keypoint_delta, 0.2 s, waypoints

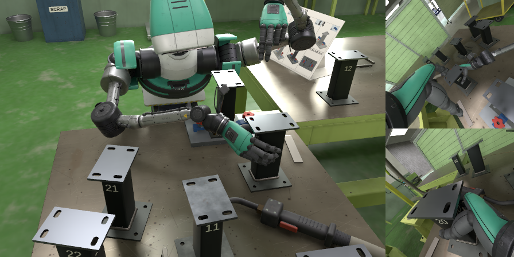R 226 594 822, 91 38 18, 19 1 -98, 73, tips 15 4 125, 21 91 126, 4 94 125, -12 94 121, -27 97 106. L 214 377 990, -1 99 -11, 17 11 98, 96, tips 15 12 123, 24 -106 124, 7 -106 125, -10 -40 66, -21 -39 60. Base. Camera 722, 0 55 83, 100 0 0

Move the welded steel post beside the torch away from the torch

R500500500501500493499500507t500504500i500496500m500495500r500495500l500496501 L500500500t500499500i500499500m500500500r500500500l500500500 B500500500
